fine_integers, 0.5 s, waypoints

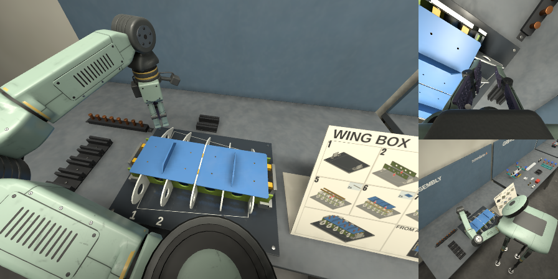R 642 165 125, -1 -1 -100, 95 33 -1, 29. Base. Head 0 49. Camera 234 0 482, 66 0 -75, 0 -100 0
64244,16497,12527,-18200,-25528,170,2902,0,0,0,-17,8486

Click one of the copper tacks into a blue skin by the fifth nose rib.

71898,27557,10619,-23806,-20484,-29,2901,14,-13,0,-25,8486
